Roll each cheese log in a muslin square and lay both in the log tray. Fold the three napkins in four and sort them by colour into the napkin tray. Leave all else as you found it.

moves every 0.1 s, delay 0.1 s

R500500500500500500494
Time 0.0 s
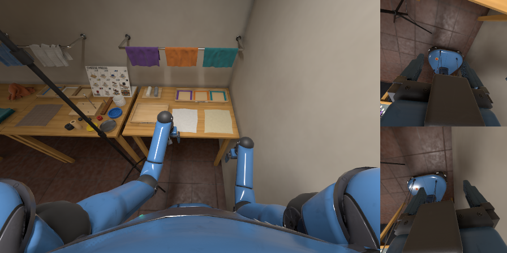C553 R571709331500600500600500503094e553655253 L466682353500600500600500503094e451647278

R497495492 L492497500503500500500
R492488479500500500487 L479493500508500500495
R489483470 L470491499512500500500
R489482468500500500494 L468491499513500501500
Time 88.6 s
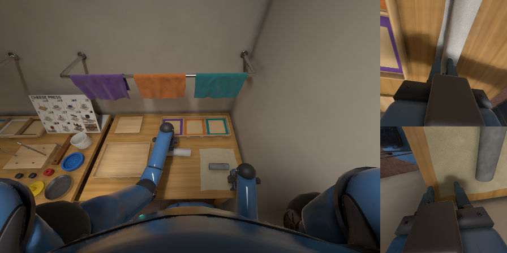C553 R558701292500600500500500600050e546649214 L465704352500600499500499400018e449649274

L500492495
L500490489
L500493484
L500498482
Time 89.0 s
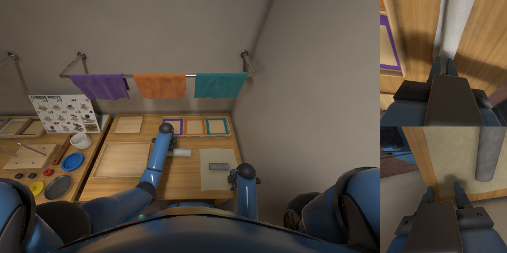C553 R558701292500600500500500600050e546649214 L465700347500600499500499400018e449651270

L500504483
L500508486
L500510491
L500509497
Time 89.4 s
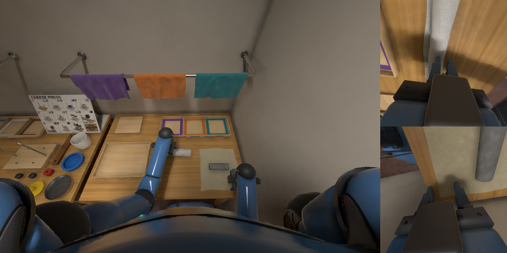C553 R558701292500600500500500600050e546649214 L465703341500600499500499400018e448652264

L501505501
L500503502
L500503505
L500503508
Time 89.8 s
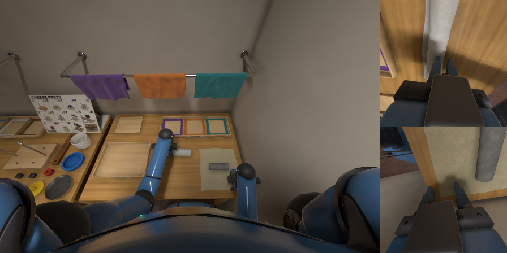C553 R558701292500600500500500600050e546649214 L465704343500600500500500400018e448652265

L500503511
L500504512
L500504512
L500504512
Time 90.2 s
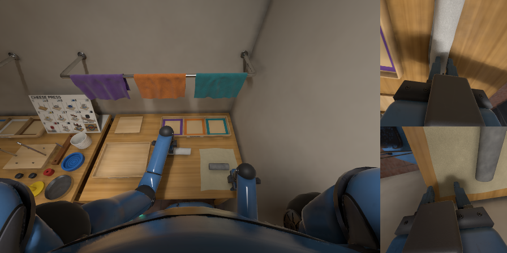C553 R558701292500600500500500600050e546649214 L465704348499600500500500400018e449651270

L500504512
L500504512
L500503512
L500503512
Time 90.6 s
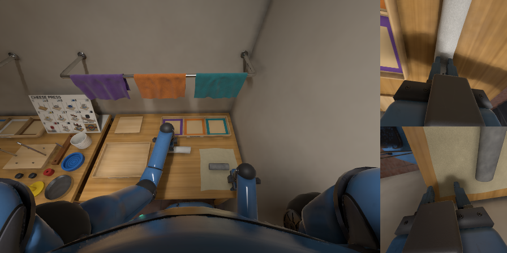C553 R558701292500600500500500600050e546649214 L465704353499600500500500400018e450649275

L500503513
L500504513
L500504513
L500505513
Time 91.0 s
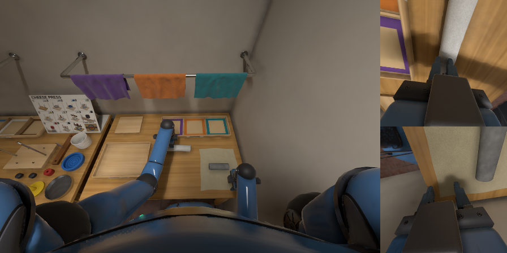C553 R558701292500600500500500600050e546649214 L465704359500600499500499400018e450646281

L500505512
L500505509
L500504505
L500504502
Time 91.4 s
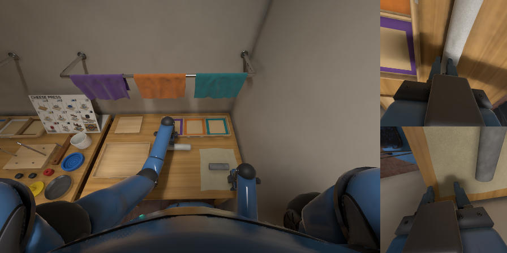C553 R558701292500600500500500600050e546649214 L465704363500600499500499400017e451644285

hold
hold
hold
L499501499500500500503
L499497498500500500517
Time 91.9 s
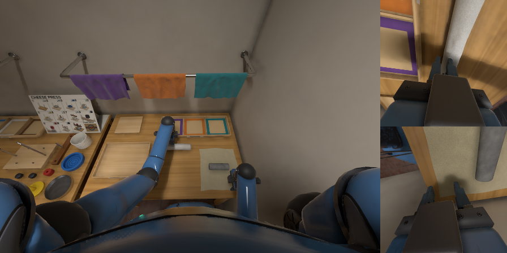C553 R558701292500600500500500600050e546649214 L465704364500600499500499400017e451644285

L500493496
L500490495500500500540
L500493492500500500538
L499497489500500500534
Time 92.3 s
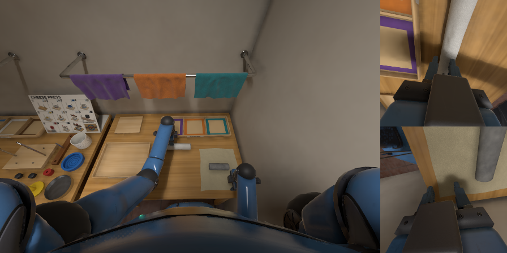C553 R558701292500600500500500600050e546649214 L465701362500600500500500400043e451645282

L499499489
L499500492
L500500496
hold
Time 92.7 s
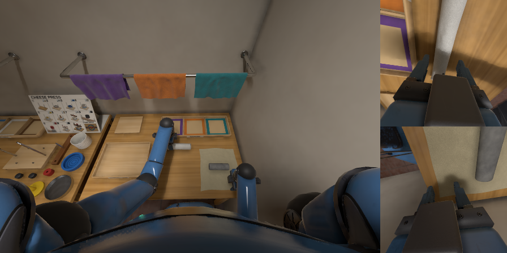C553 R558701292500600500500500600050e546649214 L465701358500600500500500400070e450647279

hold
hold
L500504501
L500509502
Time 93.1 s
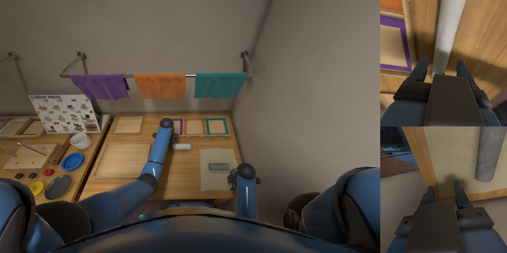C553 R558701292500600500500500600050e546649214 L465701358500600499500499400070e450647279

L501513502
L501516502
L501517501
L500516500
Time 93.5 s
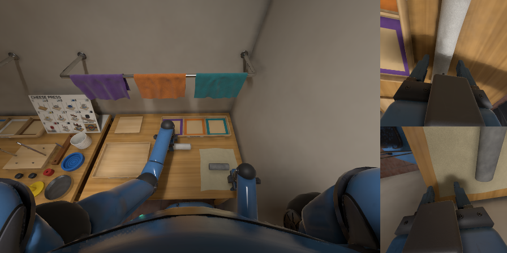C553 R558701292500600500500500600050e546649214 L465708358499600499500499400070e450646280

L500513500
L500510500
L500505499
hold
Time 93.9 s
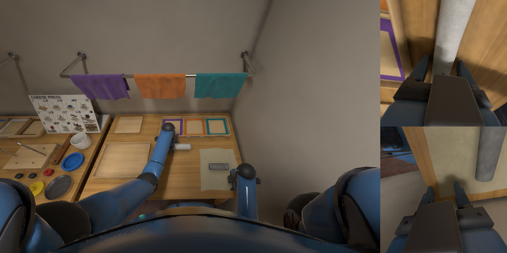C553 R558701292500600500500500600050e546649214 L465713358500600499500499400070e451646280

L500500500
L500500500500500500493
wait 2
L500500500500500500504
L500500500500500500504
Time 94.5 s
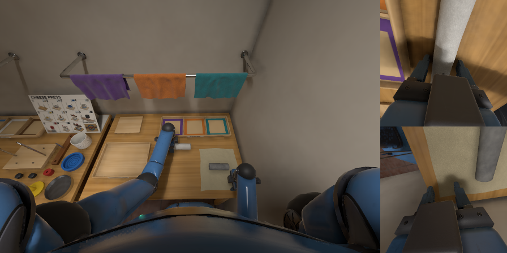C553 R558701292500600500500500600050e546649214 L465713358500600499500499400063e450646280

L500500500500500500504
L500500500500500500504
hold
L500499500500500500493
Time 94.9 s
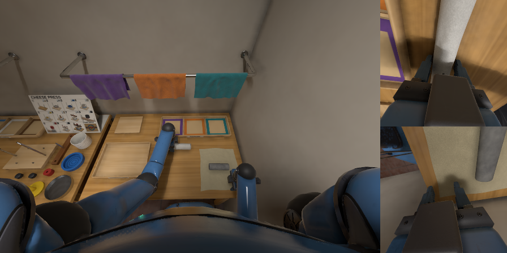C553 R558701292500600500500500600050e546649214 L465713358500600499500499400057e450646280

hold
hold
L500500500500500500504
L500500500500500500504
L500500499500500500504
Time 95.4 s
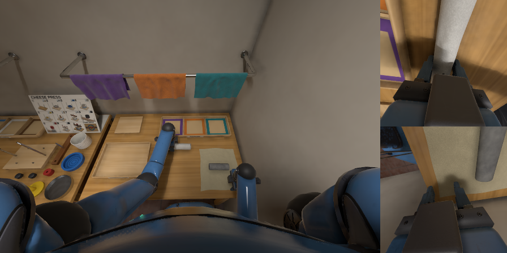C553 R558701292500600500500500600050e546649214 L465713359500600499500499400050e451646280

hold
hold
L500500500500500500504
hold
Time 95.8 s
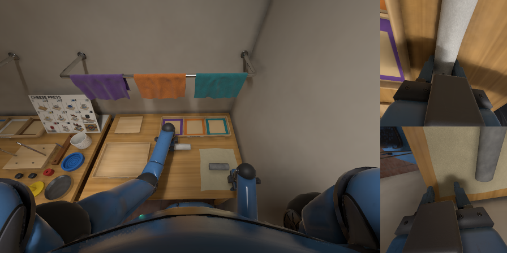C553 R558701292500600500500500600050e546649214 L465713358500600499500499400046e450646280

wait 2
L500497500
L500492500
L499485500
L498478500
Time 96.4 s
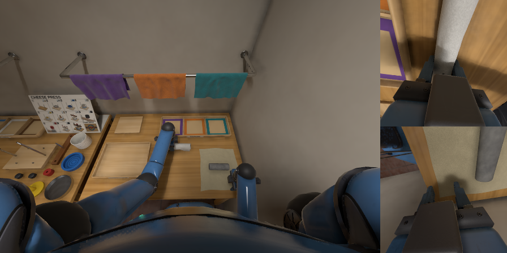C553 R558701292500600500500500600050e546649214 L465710358500600499500499400046e450647280

L495472500
L490469499
L480473497
L470479496
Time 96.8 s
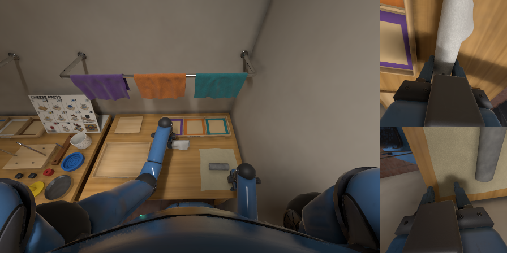C553 R558701292500600500500500600050e546649214 L460698358500600500500500400046e448647279

L465486496500499500500
L463492495
L462496495
L462498496
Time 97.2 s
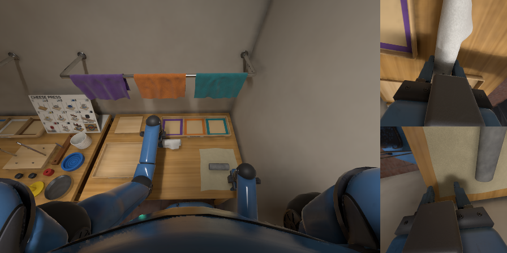C553 R558701292500600500500500600050e546649214 L444694356500600500501500400046e444648277

L462499496
L462499496
L462500496
L462501497500499500500
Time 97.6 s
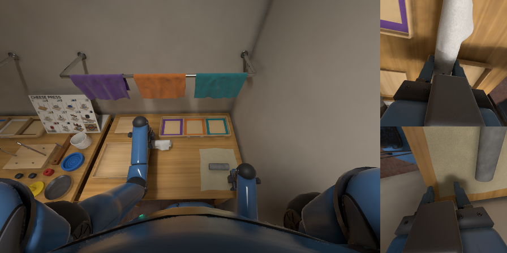C553 R558701292500600500500500600050e546649214 L427694354500600500501500400046e438648276

L462501497
L463500496
L463500495
L462500495
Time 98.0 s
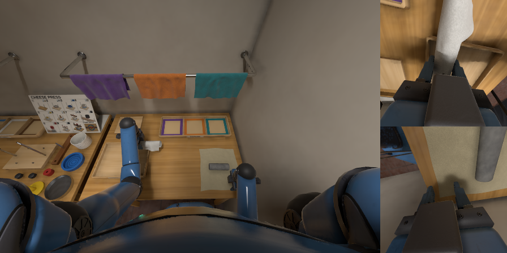C553 R558701292500600500500500600050e546649214 L411694353500600500501500400046e433648277

L462501496
L462501496
L463501496
L466501497500499501500
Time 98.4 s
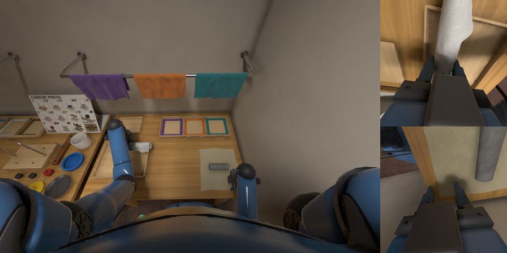C553 R558701292500600500500500600050e546649214 L394695351500600500502500400046e427646279

L472501497
L477500497
L484500498
L491500499
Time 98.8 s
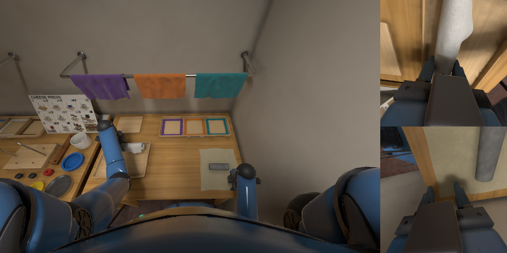C553 R558701292500600500500500600050e546649214 L384696350500600499502499400046e423644280

hold
hold
L500499499
hold
L500499500
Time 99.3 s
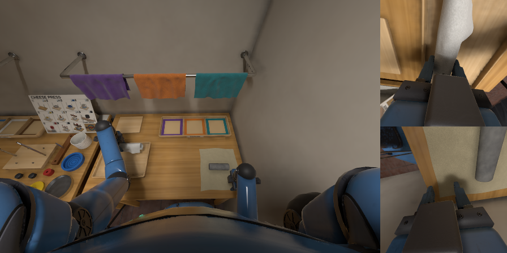C553 R558701292500600500500500600050e546649214 L383696350499600499502499400046e422644280

hold
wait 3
L500500500
L500502501
L500505503
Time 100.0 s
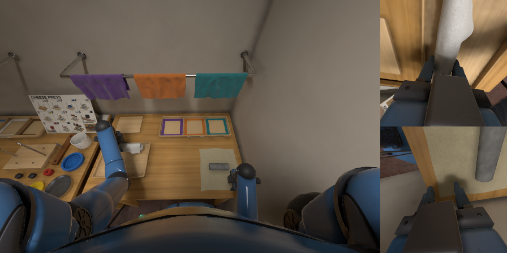C553 R558701292500600500500500600050e546649214 L383697350500600499502499400046e422644280

L500508504
L499510504
L499512504
L499512502
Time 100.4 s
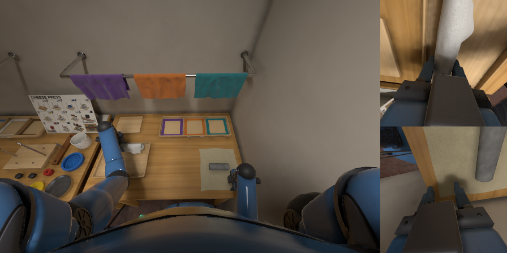C553 R558701292500600500500500600050e546649214 L382702352500600499502499400046e421643282

L500512501
L500512500
L500512498
L500510494
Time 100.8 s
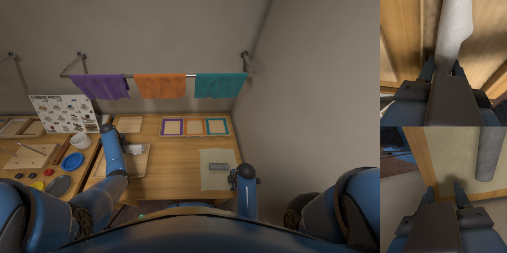C553 R558701292500600500500500600050e546649214 L382708352500600499502499400046e421643282

L501507490
L501504487
L500502486
L500502488
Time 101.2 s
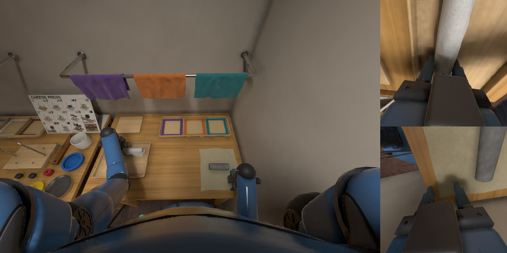C553 R558701292500600500500500600050e546649214 L382710347500600500502500400046e423645278

L501502490
L501502493
L500502496
hold
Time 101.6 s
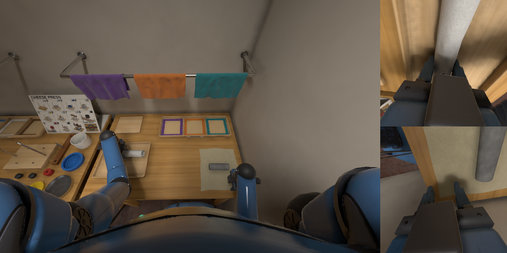C553 R558701292500600500500500600050e546649214 L382711344499600500502500400046e423647275

hold
L500500500500500500518
hold
hold
hold
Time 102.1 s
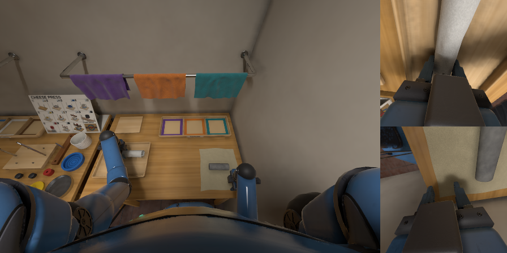C553 R558701292500600500500500600050e546649214 L382711344500600500502500400059e423647275

L500499500
hold
hold
hold
L500496500
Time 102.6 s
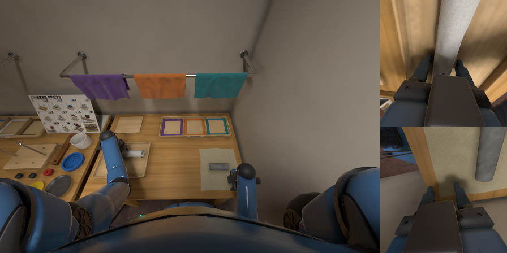C553 R558701292500600500500500600050e546649214 L382711344499600500502500400064e423647275

L501490500
L501481500
L503474500
L514474497
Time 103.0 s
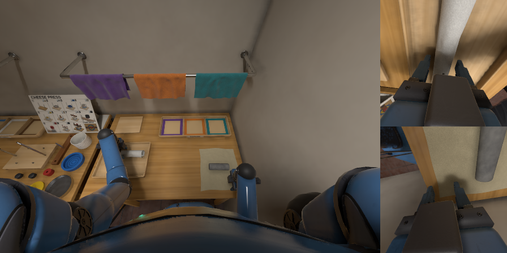C553 R558701292500600500500500600050e546649214 L383705344499600500502500400064e424647275

L527478494499501500503
L538486491
L544493489
L547497488500500499495
